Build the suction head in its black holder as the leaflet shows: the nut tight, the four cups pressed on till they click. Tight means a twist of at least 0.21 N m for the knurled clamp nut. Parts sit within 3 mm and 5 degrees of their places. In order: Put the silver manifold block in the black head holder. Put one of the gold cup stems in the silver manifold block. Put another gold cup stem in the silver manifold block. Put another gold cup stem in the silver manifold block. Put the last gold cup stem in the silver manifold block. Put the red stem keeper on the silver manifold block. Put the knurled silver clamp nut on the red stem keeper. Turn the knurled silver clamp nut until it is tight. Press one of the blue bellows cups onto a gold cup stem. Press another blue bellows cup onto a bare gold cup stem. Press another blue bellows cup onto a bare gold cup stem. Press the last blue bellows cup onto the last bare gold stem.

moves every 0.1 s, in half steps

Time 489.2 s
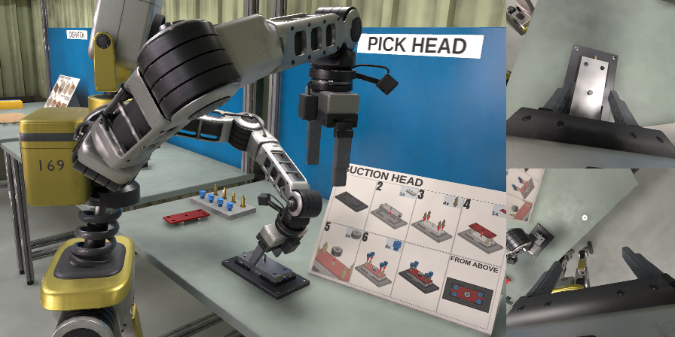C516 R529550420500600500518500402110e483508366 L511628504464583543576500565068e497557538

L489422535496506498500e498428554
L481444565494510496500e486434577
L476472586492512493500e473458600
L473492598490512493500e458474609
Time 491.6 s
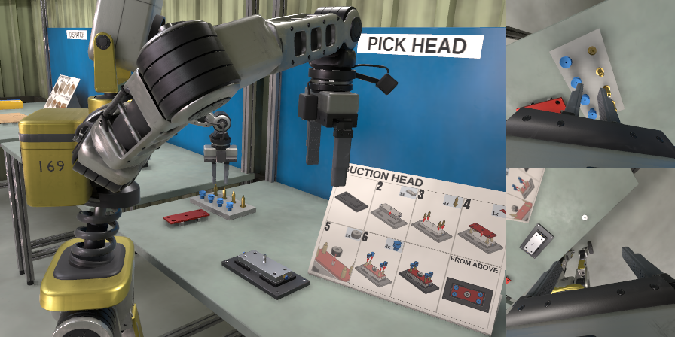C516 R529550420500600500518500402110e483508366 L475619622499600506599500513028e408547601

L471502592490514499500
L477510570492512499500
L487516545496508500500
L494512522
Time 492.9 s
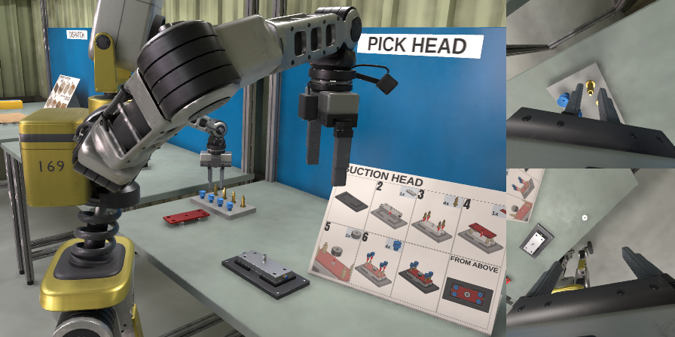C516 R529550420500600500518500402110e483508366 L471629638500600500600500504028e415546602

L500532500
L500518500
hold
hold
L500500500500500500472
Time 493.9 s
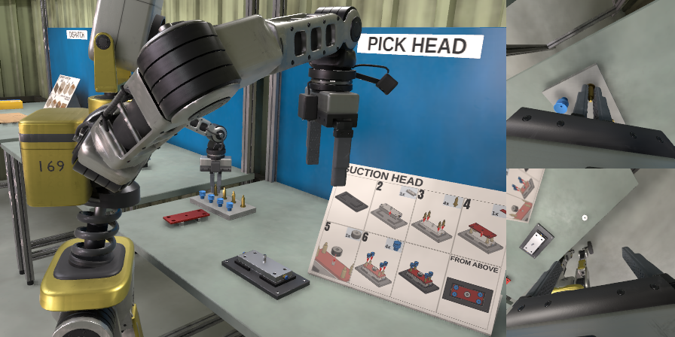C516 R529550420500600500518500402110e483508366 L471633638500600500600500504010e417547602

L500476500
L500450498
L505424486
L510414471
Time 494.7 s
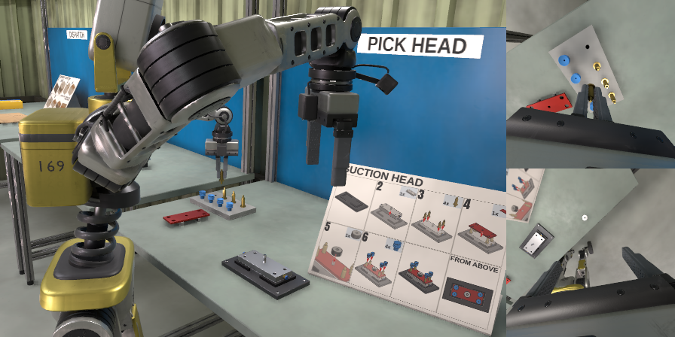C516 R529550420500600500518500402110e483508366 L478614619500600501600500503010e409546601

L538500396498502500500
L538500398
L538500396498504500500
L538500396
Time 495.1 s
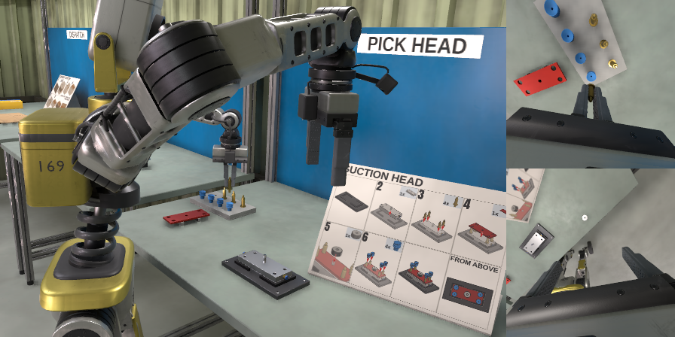C516 R529549420500600500518500402110e483508366 L485614600500600500600500501010e414546602

L538500396
Re500500500 L538500398500502500500e560488502
L538500398500504500500
L540498399
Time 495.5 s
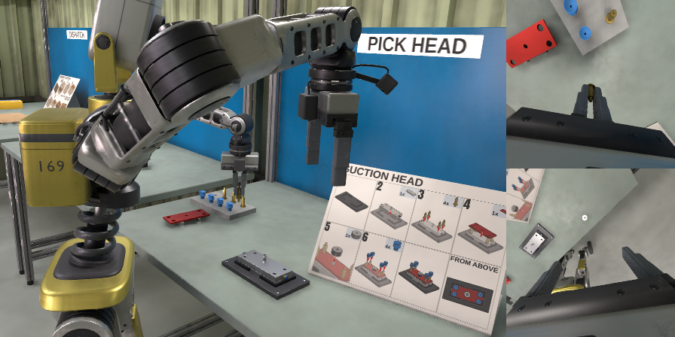C516 R529550420500600500518500402110e483508366 L494614575500600501600500499010e427543602

L536502396498502500500
L538500398
L538500398498502500500e590486479
L538500398498504500500
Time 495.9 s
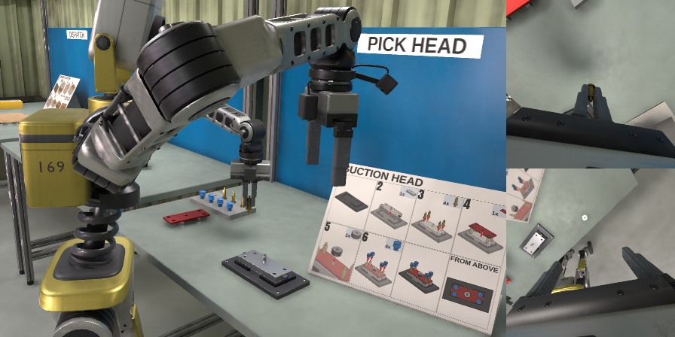C516 R529550420500600500518500402110e483508366 L502615553500600500600500498010e446541599

L538498398
L538498398500502500500
L538500398500502498500
L538500396500504498500
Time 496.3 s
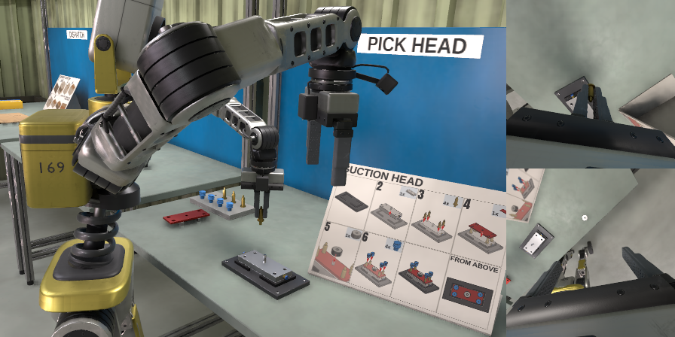C516 R529549420500600500518500402110e483508366 L510615531500600500600500496010e467541589

L538500398e583500432
L538498398498502500500e578496424
L538500398498502500500
L538502398
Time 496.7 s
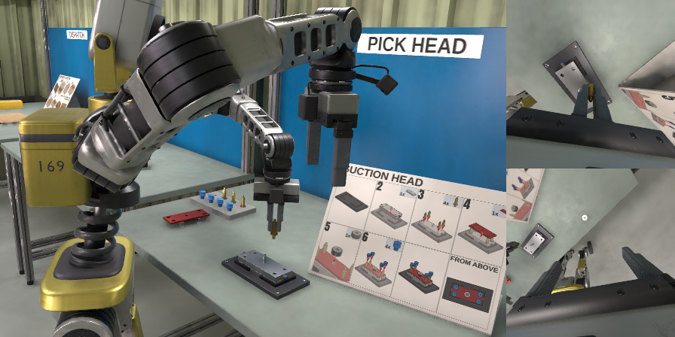C516 R529550420500600500518500402110e483508366 L518615509500600500600500494010e484540573

L535512402500504498500
L530526414
L520538447
L510542479498500500500
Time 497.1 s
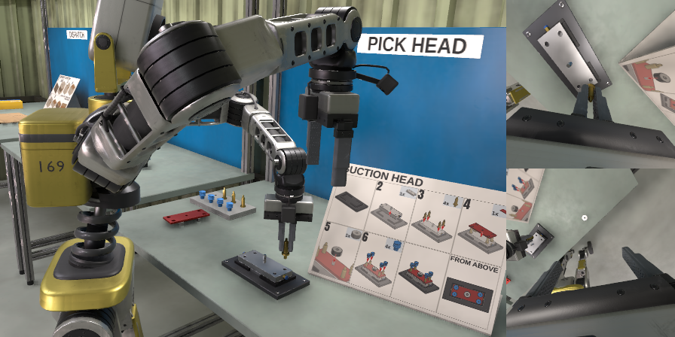C516 R529550420500600500518500402110e483508366 L523621494500600501600500492010e493545557

L502530498
hold
hold
hold
hold
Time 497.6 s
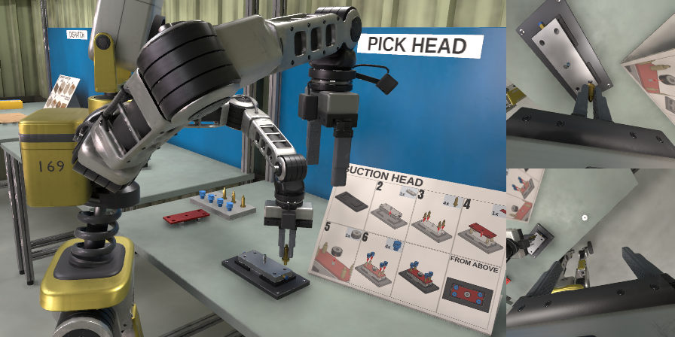C516 R529550420500600500518500402110e483508366 L524623494500600500600500492010e493547557

L500504500
L500508500
L500510502
L500510502
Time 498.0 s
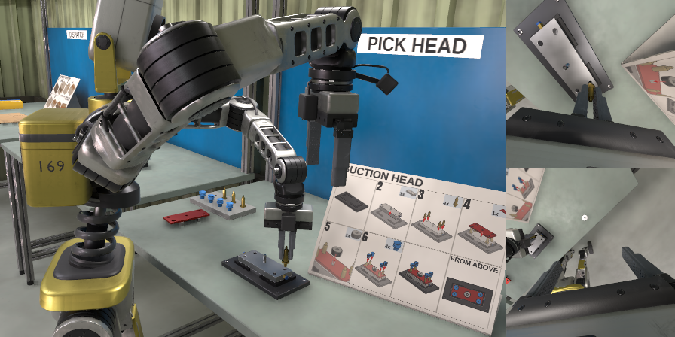C516 R529550420500600500518500402110e483508366 L524625495500600500600500492010e493548556

L500510502
L500510500
L500510500
L500510500
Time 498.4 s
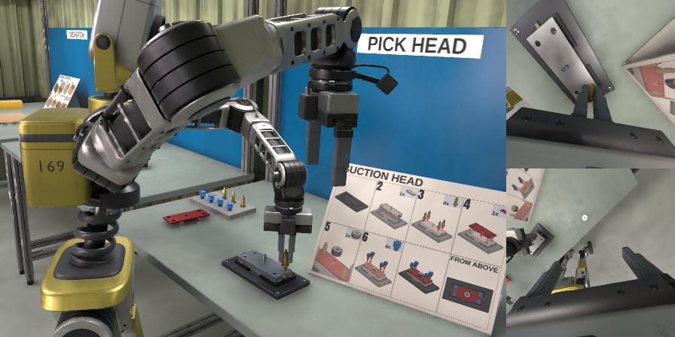C516 R529550420500600500518500402110e483508366 L523627495500600500600500492010e493549556

L500510500
L500510500
L500510500
L500510500
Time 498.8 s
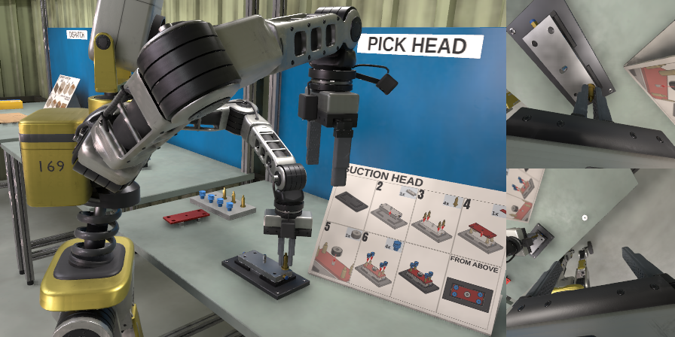C516 R529550420500600500518500402110e483508366 L523629495500600500600500493010e493550556

hold
hold
L500502500498500500514
L500502500498500500511
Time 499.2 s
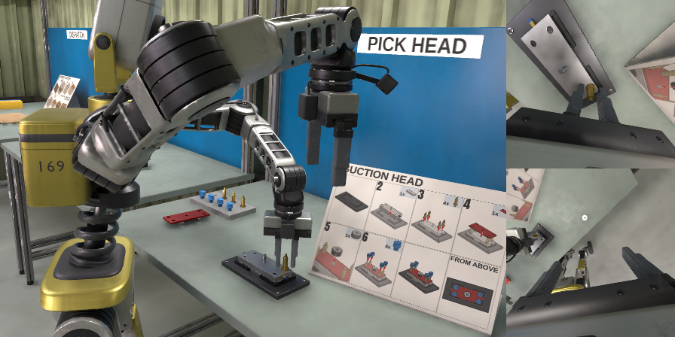C516 R529550420500600500518500402110e483508366 L523630495500600499600500493024e493551556

L500500500
hold
hold
hold
L500476500
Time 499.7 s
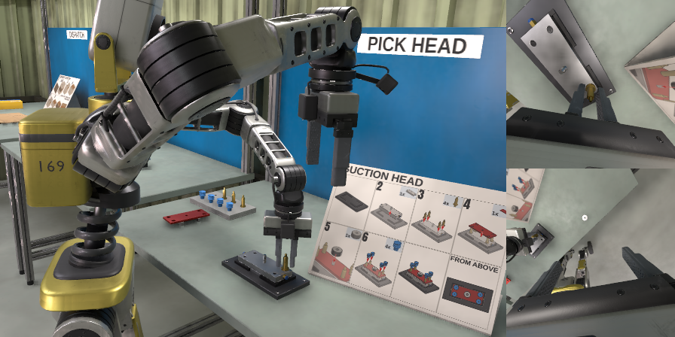C516 R529550420500600500518500402110e483508366 L523629495500600499600500492021e493551556

L498450504
L490436527500502500500
L480438557
L474462586500502500500e456464575
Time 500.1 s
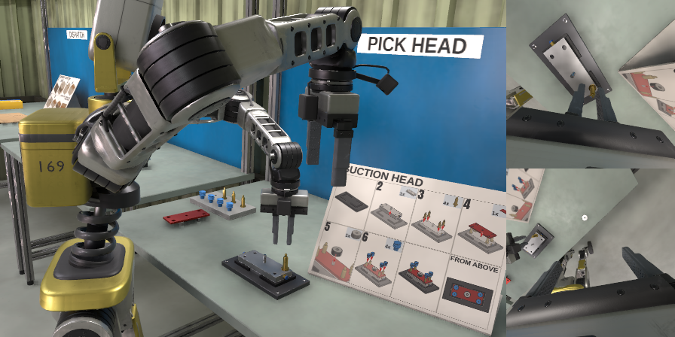C516 R529550420500600500518500402110e483508366 L521617503500600499600499491021e490544564

L467486600500502500500e444480584
L464500606500504502500e434494585
L464500608500504502507e428496579
L464502608502504502500
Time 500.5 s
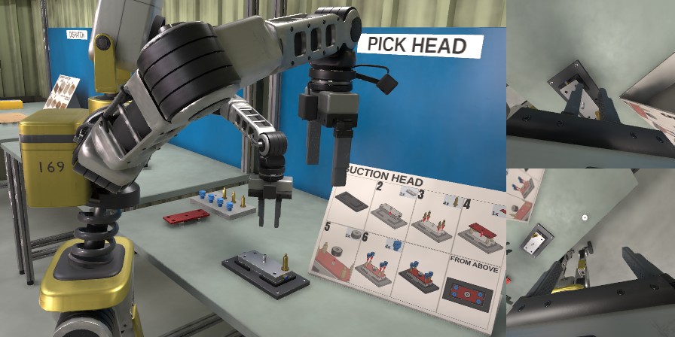C516 R529549420500600500518500402110e483508366 L513616526500600499599500489028e476541582

L466500606
L466502606502504500500
L466500608
L464500608500504500500
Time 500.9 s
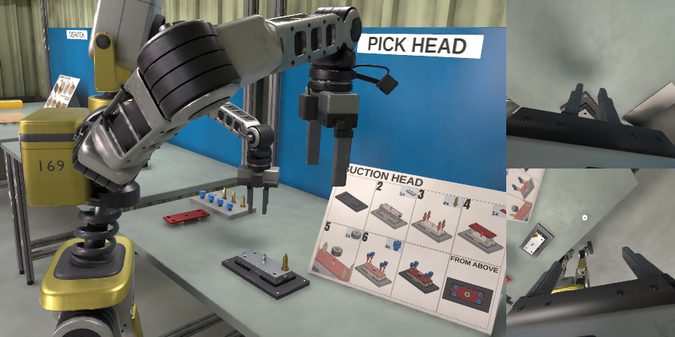C516 R529550420500600500518500402110e483508366 L506616548500600499599500486028e457541595

L464500606
L464500606502502500500
L466500608502504500500
L466500608
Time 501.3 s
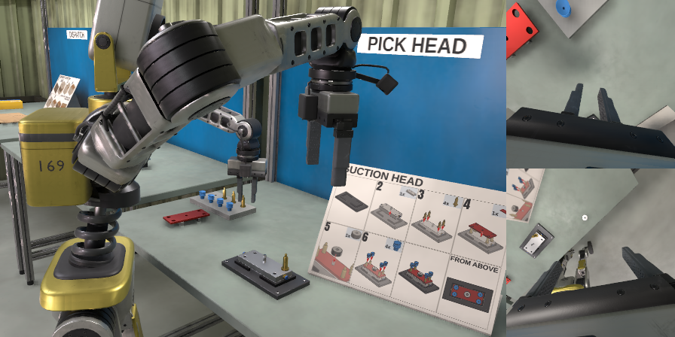C516 R529550420500600500518500402110e483508366 L498616571501600499599499484028e437543601

L466500606500502502500
L464500606502504502500
L464500606502504500500
L464502608
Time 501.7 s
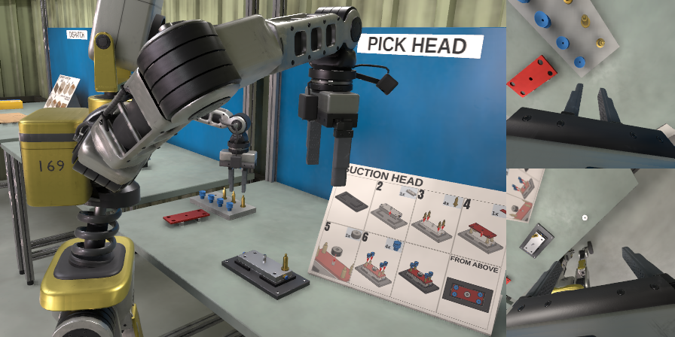C516 R529550420500600500518500402110e483508366 L491616594500600499598500482028e422545602

L466502608500504500500
L466500606
L466500606502504500500
L466504606
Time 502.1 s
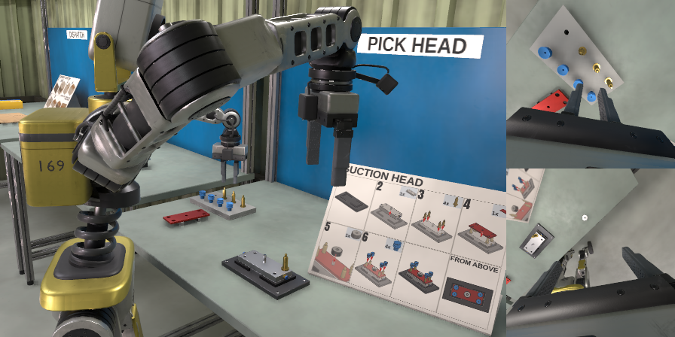C516 R529550420500600500518500402110e483508366 L483616617500600499598500479028e415545602

L467512598502504500500
L477526566
L490536533
L497526510
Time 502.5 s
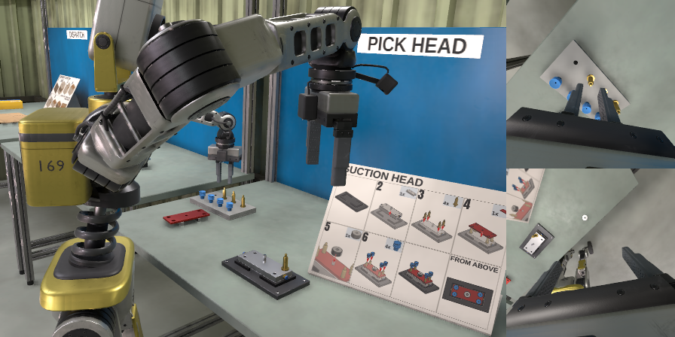C516 R529550420500600500518500402110e483508366 L479622629500600500598500478028e415546602

L500510502
hold
hold
hold
L502514500
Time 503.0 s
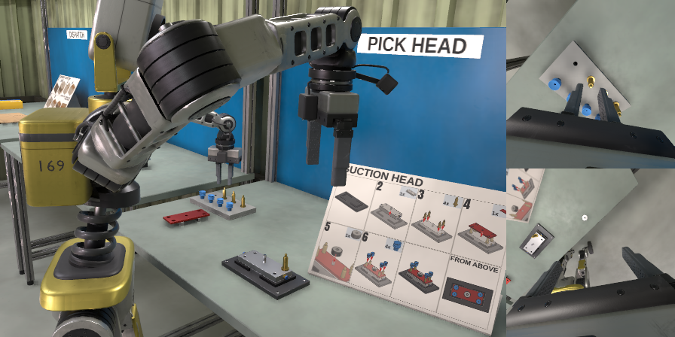C516 R529550420500600500518500402110e483508366 L479623629500600500598500478028e416546602

L502528500
L500538500
L500538500
L500534500
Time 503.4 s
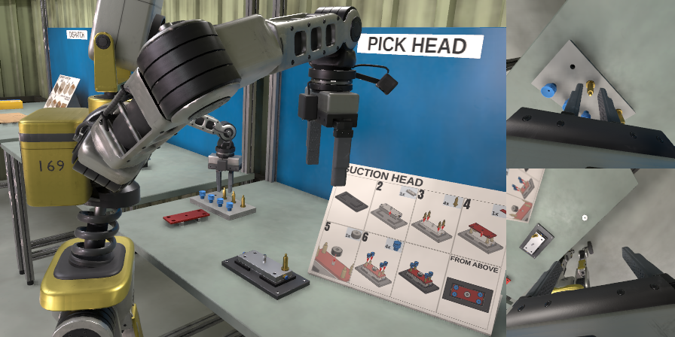C516 R529550420500600500518500402110e483508366 L479630629500600500597500478028e419546602

L500530500
L500518500
hold
hold
L500500500500500500472
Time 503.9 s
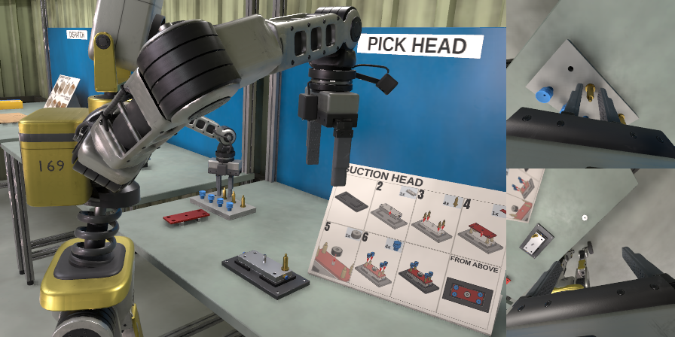C516 R529550420500600500518500402110e483508366 L479633629500600500597500478028e420547602

hold
L500500500
hold
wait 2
L500476500
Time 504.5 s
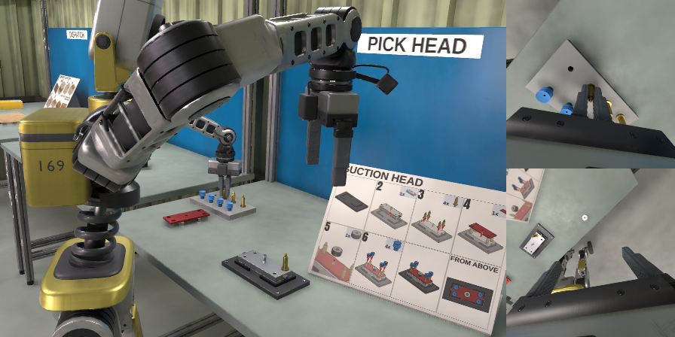C516 R529550420500600500518500402110e483508366 L479633629500600500597500478011e420547602

L500450500
L500422496
L503406488
L511416461
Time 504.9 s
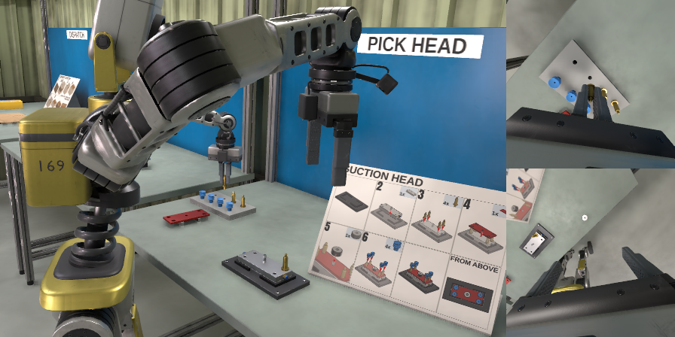C516 R529550420500600500518500402110e483508366 L480618628500600500597500478011e415545602

L519438429500502502500
L525468408
L528490398500504500500
L528500394498504500500
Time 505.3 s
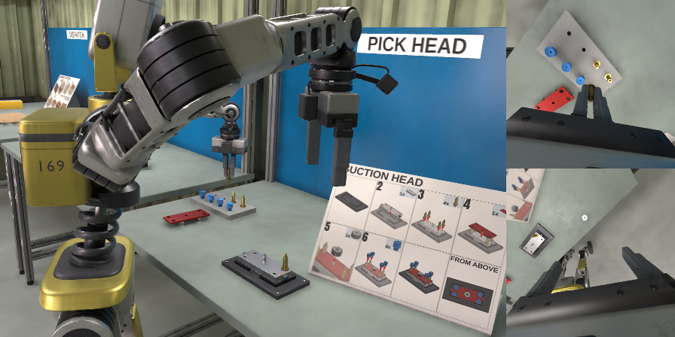C516 R529550420500600500518500402110e483508366 L484610610500600501597500476011e414545602

L528500394
L530500394498502500500
L530500394
L528500396500502500500e554496504
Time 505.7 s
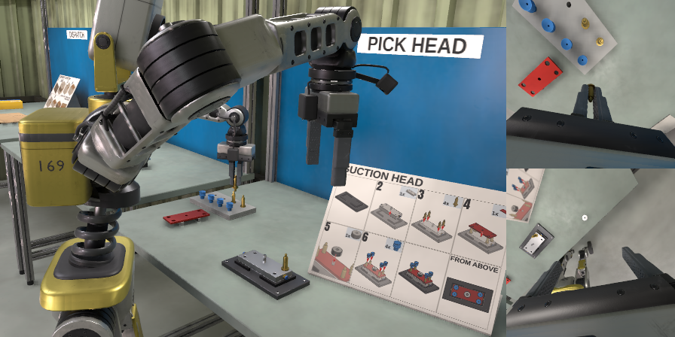C516 R529550420500600500518500402110e483508366 L491610588500600500597500475011e421545602

Re500496500 L528500396500504500500e562492501
L528500394e570496499
L528500394498502500500e577498492
L528500396498502500500e581498486
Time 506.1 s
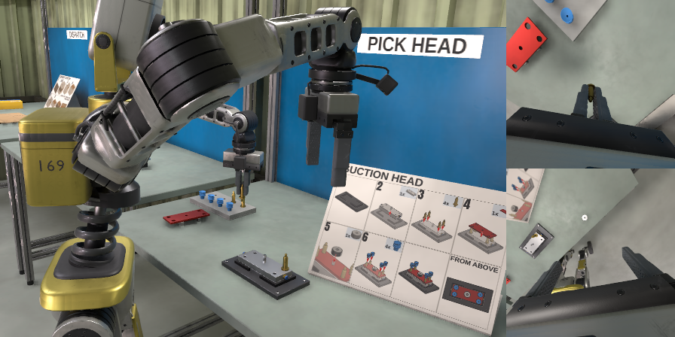C516 R529550420500600500518500402110e483508366 L496610565500600501596500473011e436544602

L530500396e588492478
L528500394500504500500e594498473
L528498394e595500465
L528500396498502500500e596500453
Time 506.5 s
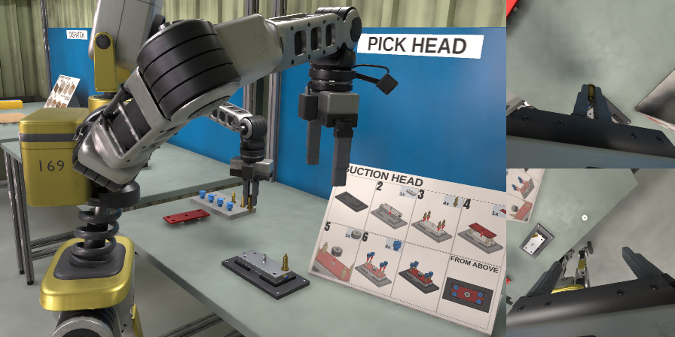C516 R529550420500600500518500402110e483508366 L502610543500600501596501471011e456544596

L530500396498502500500
L530500396
L528500394500504500500
L528500394
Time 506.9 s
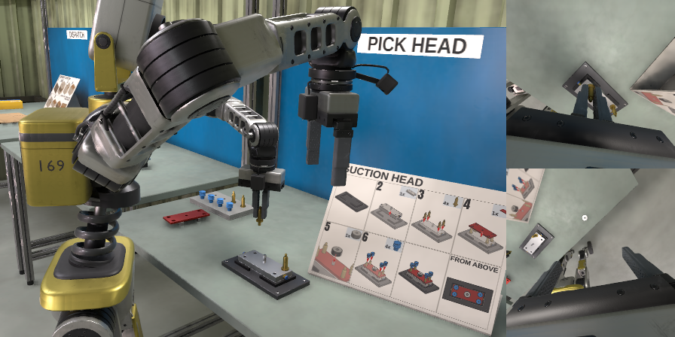C516 R529550420500600500518500402110e483508366 L509610520499600501595501469011e475544582

L528500394
L528500396498502498500e564500417
L527506400498504498500
L524532416
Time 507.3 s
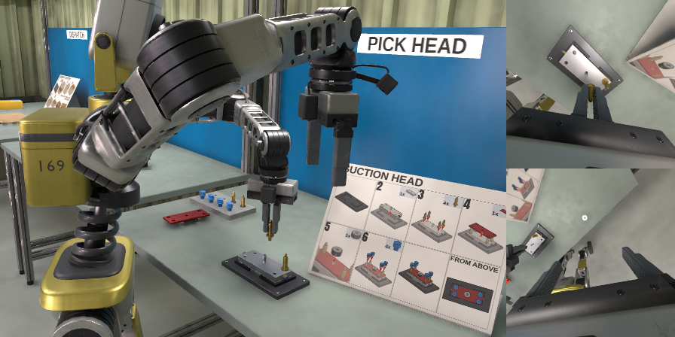C516 R529550420500600500518500402110e483508366 L515611498500600500594500467011e490545564

L517558437
L508564467
L503552490
L500530502
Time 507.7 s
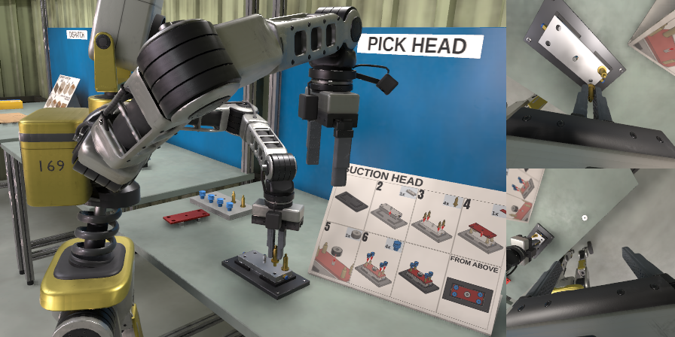C516 R529550420500600500518500402110e483508366 L517621489500600500594500467011e493552555

hold
hold
L500500500
hold
L502504500
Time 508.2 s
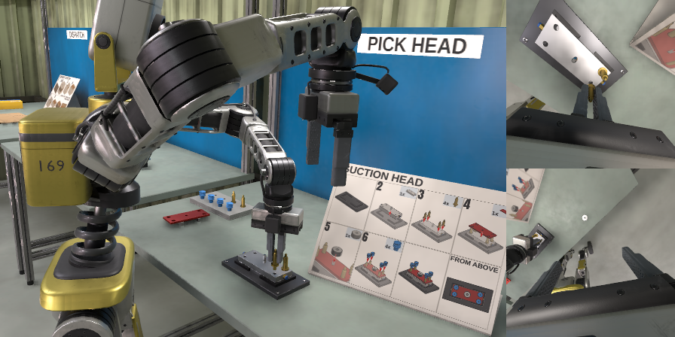C516 R529550420500600500518500402110e483508366 L517624489500600500594500467011e493553555

L502508500
L500512500
L500512502
L500510500
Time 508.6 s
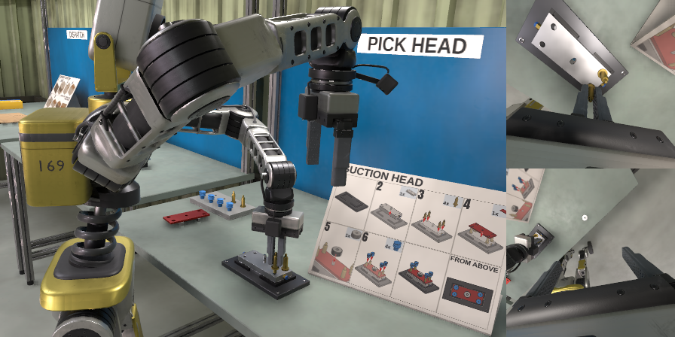C516 R529550420500600500518500402110e483508366 L517626489500600500594500467011e493554555

L500510500
L498512500
L500514500
L500512500
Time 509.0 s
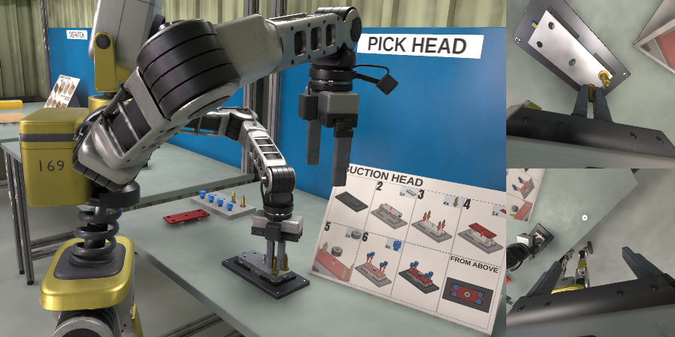C516 R529550420500600500518500402110e483508366 L517629489500600500594500467011e493555555

L500508500
L500504500
hold
L500502500
hold
L500502500500500500514
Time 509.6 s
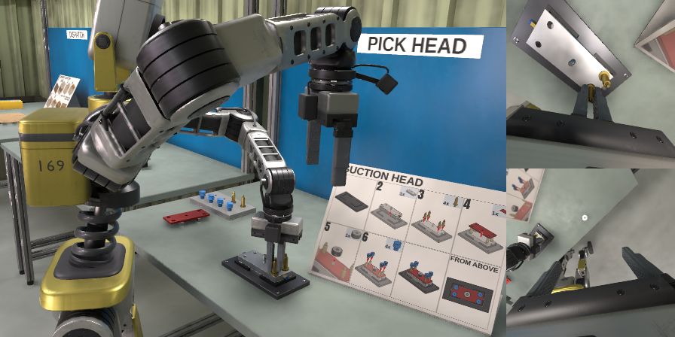C516 R529550420500600500518500402110e483508366 L517630489500600500594500467011e493556555

L500502500500500500510
hold
hold
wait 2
L500478500
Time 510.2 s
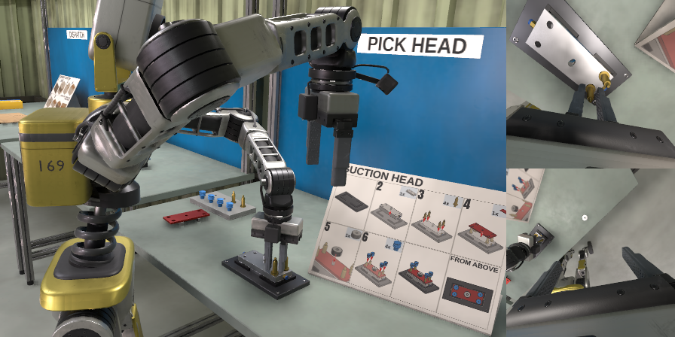C516 R529550420500600500518500402110e483508366 L517630489500600500594500467021e493556555

L500454504
L496438526
L488438551500502500500
L482458579
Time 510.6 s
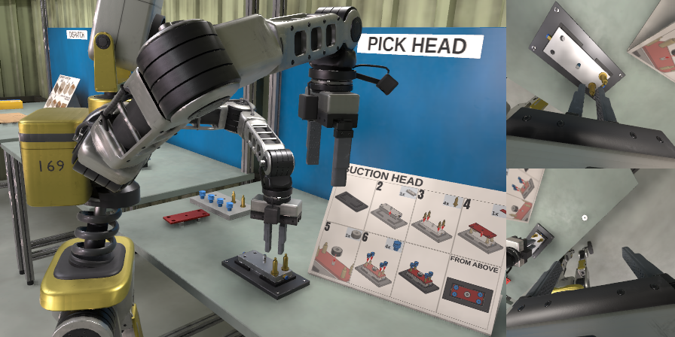C516 R529550420500600500518500402110e483508366 L516618495501600500594499466021e491549561

L477484597500504500500
L476500605
L478502605502504502507
L476500605502504502500e430486573
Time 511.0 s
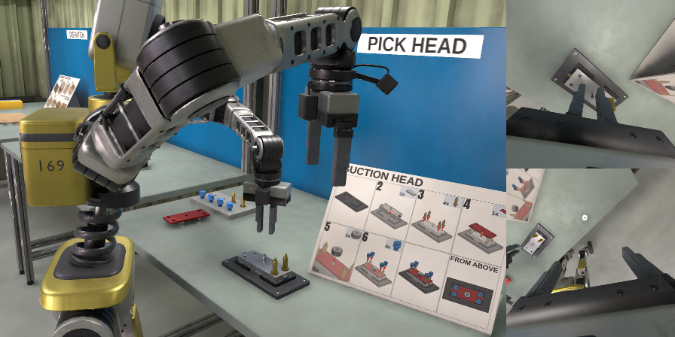C516 R529550420500600500518500402110e483508366 L511616516501600500593499464022e479547579

L476500605
L476500605500502500500
L476500605500504500500
L476500605
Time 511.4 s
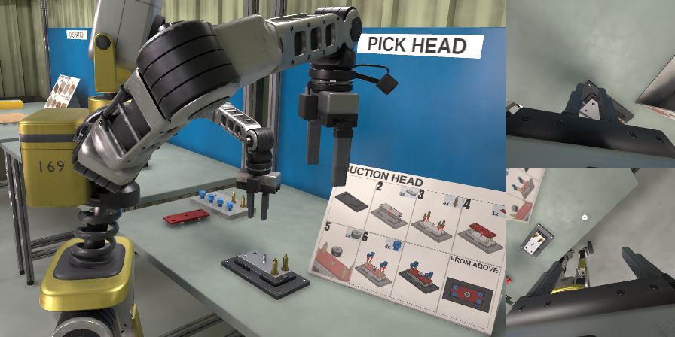C516 R529549420500600500518500402110e483508366 L506616538501600500592499462028e461545593

L476500605502504502500
L476500605
L478502605500504500500
L478502605
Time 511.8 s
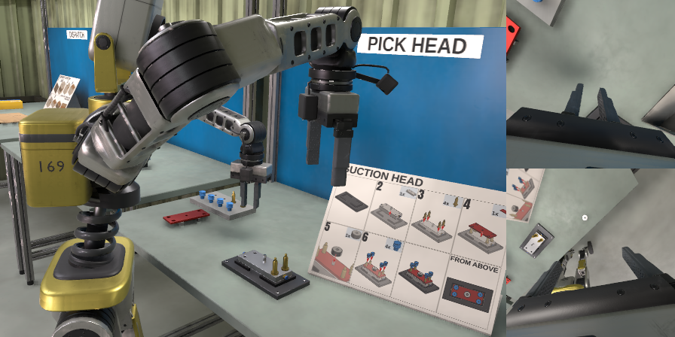C516 R529550420500600500518500402110e483508366 L501616561500600500591500459028e442546600

L476500605500504500500
L476498605
L476500605502504500500
L476500605
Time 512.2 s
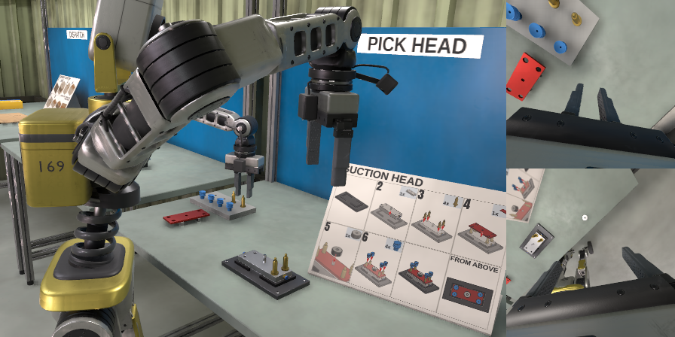C516 R529550420500600500518500402110e483508366 L496616583500600499590500457028e428546602

L478500605502504500500
L478500605
L476502605500504500500
L476506603
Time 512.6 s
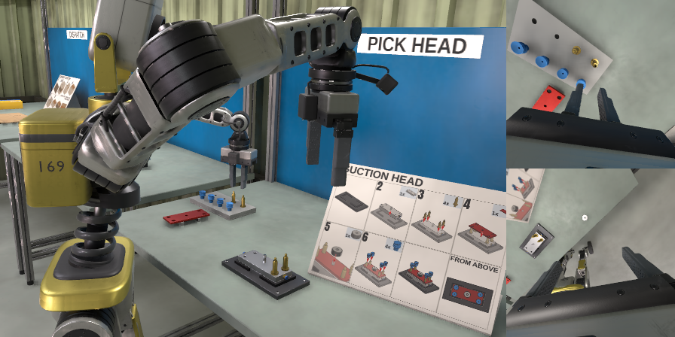C516 R529550420500600500518500402110e483508366 L491616606500600500589500455028e421546602

L479512595500502500500
L487526563502502500500
L494536530
L499526510
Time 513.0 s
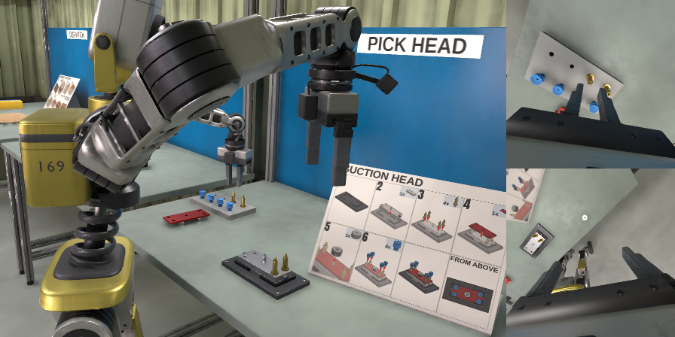C516 R529550420500600500518500402110e483508366 L488621620500600500588500453028e421546602

hold
L500500500
hold
L500502500
